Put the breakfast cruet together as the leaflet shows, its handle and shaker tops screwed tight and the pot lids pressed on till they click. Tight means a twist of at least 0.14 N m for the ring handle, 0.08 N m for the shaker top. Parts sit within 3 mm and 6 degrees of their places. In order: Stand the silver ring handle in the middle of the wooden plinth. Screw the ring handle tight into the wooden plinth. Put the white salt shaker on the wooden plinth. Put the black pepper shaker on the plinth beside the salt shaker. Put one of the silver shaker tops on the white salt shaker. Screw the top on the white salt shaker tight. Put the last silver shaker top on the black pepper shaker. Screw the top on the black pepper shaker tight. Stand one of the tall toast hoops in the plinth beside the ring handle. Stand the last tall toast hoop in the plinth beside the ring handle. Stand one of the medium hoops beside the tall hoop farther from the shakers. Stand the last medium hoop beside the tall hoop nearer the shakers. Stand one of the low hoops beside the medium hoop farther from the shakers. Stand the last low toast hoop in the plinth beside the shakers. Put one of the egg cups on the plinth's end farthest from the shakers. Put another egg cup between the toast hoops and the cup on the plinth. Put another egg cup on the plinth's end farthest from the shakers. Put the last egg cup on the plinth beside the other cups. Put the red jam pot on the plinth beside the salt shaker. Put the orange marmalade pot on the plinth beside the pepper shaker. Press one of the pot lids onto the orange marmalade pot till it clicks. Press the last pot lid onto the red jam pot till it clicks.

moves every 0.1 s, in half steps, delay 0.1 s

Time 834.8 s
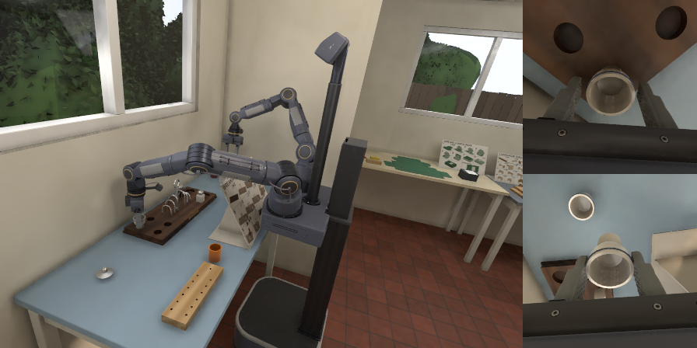C522 R469631620496599487595500469048e542539632 L387671494500600500538500408064e456583470

L505446496500500500503
L511424485500500500500
L520412470500500500511
L525414455
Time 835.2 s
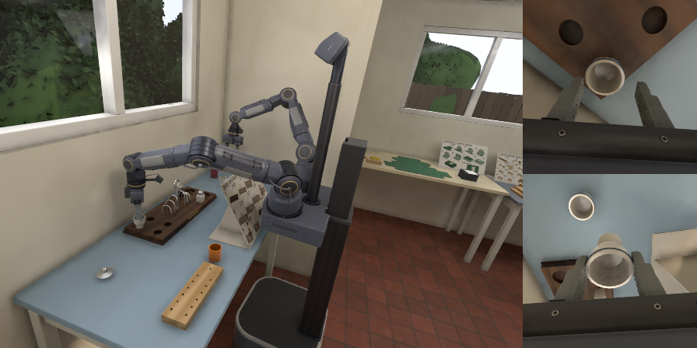C522 R469631620496599487595500469048e542539632 L388658492499600500538500408059e458576468

L527428450500500500507
L521446457
L516464470
L509482485
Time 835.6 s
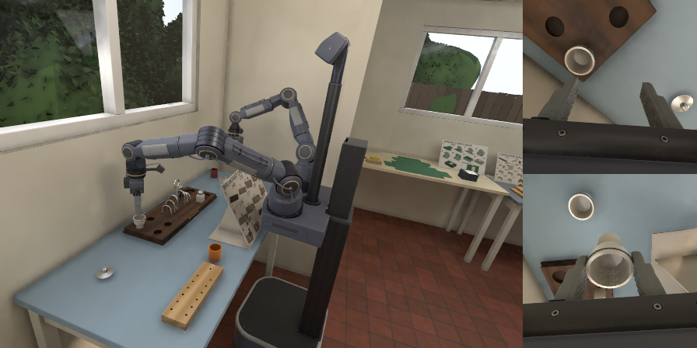C522 R469631620496599487595500469048e542539632 L393644482499600500538500408071e466565461

L503492497
hold
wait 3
L504496498
hold
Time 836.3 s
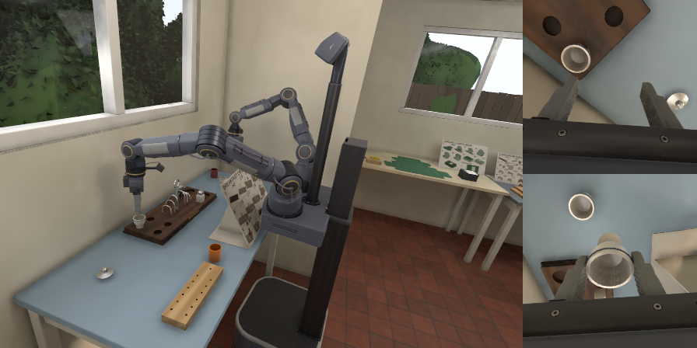C522 R469631620496599487595500469048e542539632 L393643481499600500538500408071e467564460

hold
hold
L502498499
L502496495496500502500
L502494488491500504500
